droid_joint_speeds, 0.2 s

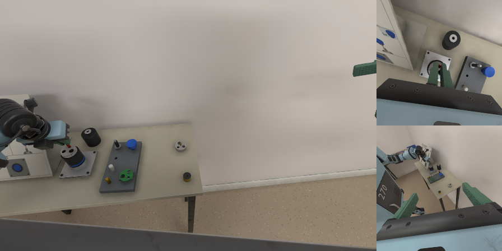R joints 62 87 -34 116 -35 62 -52, 365 -284 434, 24 88 -41, 97 -24 4, 110. L joints 24 63 -14 113 -130 84 42, 442 454 133, 40 11 -91, 27 -96 0, 7. Torso joints 514. Base. Head 4 46. Camera 97 6 600, 69 5 -72, 7 -100 0

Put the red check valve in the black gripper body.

[0.00, 0.01, 0.00, 0.01, 0.01, 0.00, 0.00, 0.00, -0.04, -0.01, -0.02, -0.02, -0.02, -0.04, 0.00, 1.00, 0.000, 0.000, 0.000, 0.00, 0.00, 0.00]
